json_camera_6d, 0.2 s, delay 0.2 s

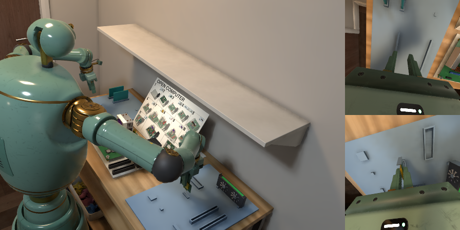R 56 276 1237, -11 84 53, 81 -23 53, 7. L -447 -142 1678, 5 78 63, 58 49 -65, 29. Base. Camera 964, 11 -84 -53
{"right": {"position": [0.056, 0.276, 1.237], "rotation": [-0.571, -0.493, 0.656, 0.814, -0.234, 0.533], "gripper": 0.007}, "left": {"position": [-0.447, -0.142, 1.678], "rotation": [0.814, -0.397, 0.423, 0.578, 0.492, -0.651], "gripper": 0.029}, "base": [0.000, 0.000, 0.000]}

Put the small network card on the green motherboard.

{"right": {"position": [0.017, 0.211, 1.246], "rotation": [-0.545, -0.503, 0.670, 0.830, -0.216, 0.513], "gripper": 0.000}, "left": {"position": [-0.447, -0.142, 1.679], "rotation": [0.814, -0.397, 0.423, 0.578, 0.491, -0.651], "gripper": 0.029}, "base": [0.000, 0.000, 0.000]}
